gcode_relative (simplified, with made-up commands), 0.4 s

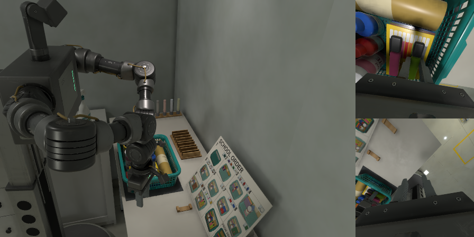R 427 -383 1103, 0 0 -100, -42 -91 0, 36. L 429 -46 927, 0 0 -100, 18 -98 0, 23. Base. Camera 452 -1072 1820, 10 86 -51, 100 -9 4

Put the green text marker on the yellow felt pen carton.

T2 G91 G1 X0.2 Y0.2 Z0.5 A0.0 B0.0 C0.0 S37.8
